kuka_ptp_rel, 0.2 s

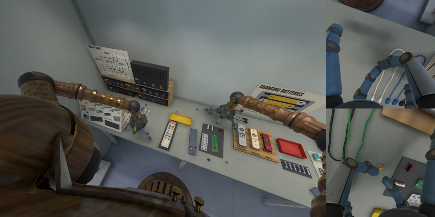R joints 41 79 -110 82 81 -69 -109, 740 -256 40, 0 1 -100, -90 44 0, 17, tips 0 -19 163, 144 0 159, 0 18 163, -146 0 158. L joints 70 88 -130 128 61 -61 39, 442 342 39, 0 0 -100, -88 47 0, 0, tips 0 10 164, 122 0 174, 0 -10 164, -121 0 174. Torso joints 402. Base. Head 20 52. Camera 108 27 840, 58 21 -79, 34 -94 0

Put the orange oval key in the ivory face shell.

R: PTP_REL {A1 0.10, A2 0.30, A3 0.16, A4 0.32, A5 0.18, A6 -0.23, A7 0.10}
R: GRIP(17.0)
L: PTP_REL {A1 0.06, A2 0.72, A3 0.32, A4 0.59, A5 0.55, A6 0.02, A7 0.11}
L: GRIP(0.0)
SET_torso({t1 -4.1})
